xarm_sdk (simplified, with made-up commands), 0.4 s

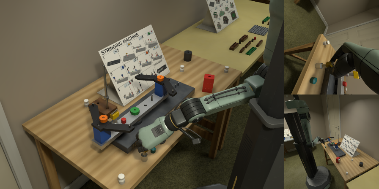R 75 422 80, 50 20 -84, -38 93 0, 3, tips 19 40 148, 22 70 150, 8 54 75, -14 52 67. Base. Camera -672 580 895, 79 -16 -59, -19 -98 1
arm.set_servo_cartesian([74.7, 421.5, 80.0, -180.0, 32.5, -157.8])
arm.set_gripper_position(25)
arm.move_thumb(19.5, 39.8, 148.2)
arm.move_index(21.9, 70.4, 149.5)
arm.move_middle(8.3, 54.0, 75.4)
arm.move_ring(-13.8, 52.1, 67.1)
base.move(0.0, 0.0, 0.0)

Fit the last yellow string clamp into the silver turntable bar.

arm.set_servo_cartesian([74.8, 412.3, 109.1, -179.7, 32.9, -159.9])
arm.set_gripper_position(0)
arm.move_thumb(22.6, 63.9, 139.6)
arm.move_index(25.5, 48.3, 140.3)
arm.move_middle(8.2, 54.0, 75.2)
arm.move_ring(-13.8, 52.2, 67.0)
